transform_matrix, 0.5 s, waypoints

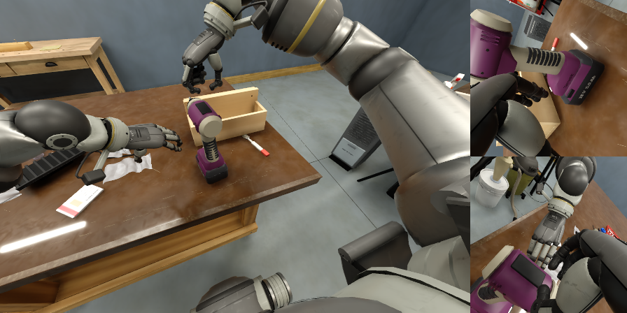R 552 -90 1162, 0 0 -100, -15 99 0, 11, tips 14 22 90, 15 57 91, 5 36 62, -9 34 55, -18 33 50. L 542 57 1023, 41 2 -91, -10 100 -2, 81, tips 13 13 102, 17 -89 104, 3 -93 104, -11 -93 100, -24 -91 84. Camera 200 -28 1328, 63 -24 -74, -36 -93 0
right matrix: -0.989 -0.146 -0.005 0.552 -0.146 0.989 -0.002 -0.090 0.005 -0.001 -1.000 1.162; gripper: 0.011; thumb: 0.014 0.022 0.090; index: 0.015 0.057 0.091; middle: 0.005 0.036 0.062; ring: -0.009 0.034 0.055; little: -0.018 0.033 0.050
left matrix: -0.908 -0.096 0.408 0.542 -0.097 0.995 0.018 0.057 -0.408 -0.024 -0.913 1.023; gripper: 0.081; thumb: 0.013 0.013 0.102; index: 0.017 -0.089 0.104; middle: 0.003 -0.093 0.104; ring: -0.011 -0.093 0.100; little: -0.024 -0.091 0.084

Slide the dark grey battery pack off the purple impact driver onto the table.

right matrix: -0.989 -0.145 -0.004 0.547 -0.145 0.989 0.000 -0.075 0.004 0.001 -1.000 1.158
left matrix: -0.749 -0.148 0.646 0.471 -0.109 0.989 0.100 -0.011 -0.654 0.004 -0.757 0.994; gripper: 0.080; thumb: 0.013 0.014 0.101; index: 0.018 -0.091 0.103; middle: 0.003 -0.092 0.104; ring: -0.011 -0.093 0.101
